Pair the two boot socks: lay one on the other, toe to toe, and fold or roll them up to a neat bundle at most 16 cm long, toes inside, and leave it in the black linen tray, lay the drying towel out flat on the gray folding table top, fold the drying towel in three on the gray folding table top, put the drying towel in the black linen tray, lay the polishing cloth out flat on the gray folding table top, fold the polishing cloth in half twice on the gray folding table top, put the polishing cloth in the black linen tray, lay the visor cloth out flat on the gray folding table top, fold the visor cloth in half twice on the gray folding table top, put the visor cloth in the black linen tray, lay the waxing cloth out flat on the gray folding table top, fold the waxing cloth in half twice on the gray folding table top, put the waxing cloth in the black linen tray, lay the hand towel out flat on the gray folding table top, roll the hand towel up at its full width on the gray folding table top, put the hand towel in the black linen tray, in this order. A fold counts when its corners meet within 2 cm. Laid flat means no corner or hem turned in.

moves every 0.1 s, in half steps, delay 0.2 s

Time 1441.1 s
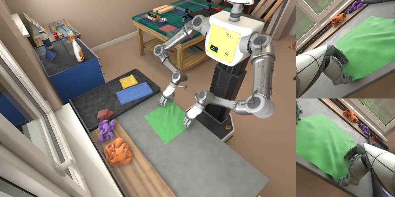C547 R524765487498600502420500440071t512508634i525593636m506598635r489593632e515702585 L557762436499600498580502560046t514479634i525417635m507415635r489419632e628674390

Rt500509500i499496500m500498500r500497500 Lm500502500r500503500
Rt500499500i499500500m500495500r500501500 Lt499502501r500503500
Ri500501500 Lt499502501
Rt499494500m500495500
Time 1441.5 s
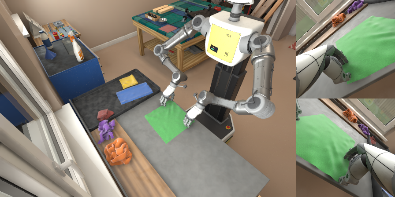C547 R524765487498600502420500440067t512512634i525592636m506598635r489592632e515702586 L557762436499600498580502560036t515473633i525421635m506419635r489423631e628674390

Lr500501500
Rt500499500m500497500
Ri500502500 Lr500501500
R502500501t500501500i500500499m500497501r500499500 Lt500502500
R502490501t501504500i500496500m500495500r500495500 L502488501m500501500r500499500
R503474502t501508500i500492500m500492500r500492500 L503472500500502500500t499503500m500501500r500497500
